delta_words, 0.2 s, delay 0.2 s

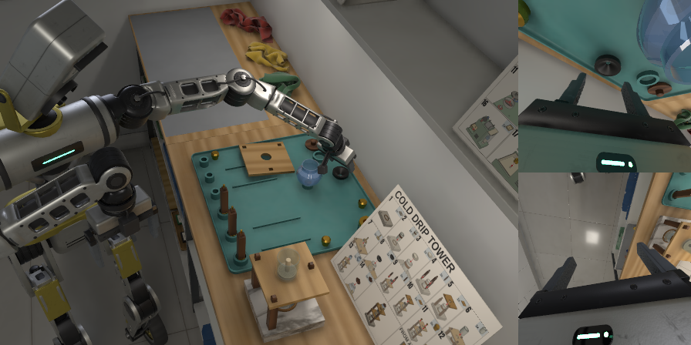R -230 844 658, 0 100 0, 77 0 63, 110. L 305 1138 1235, 34 87 36, -72 0 69, 65. Base. Camera 1205, 3 69 72, 100 -4 0

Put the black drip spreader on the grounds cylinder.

R right 0 L right 1 down 8 away 3 ccw 2 tipright 1 B500500500
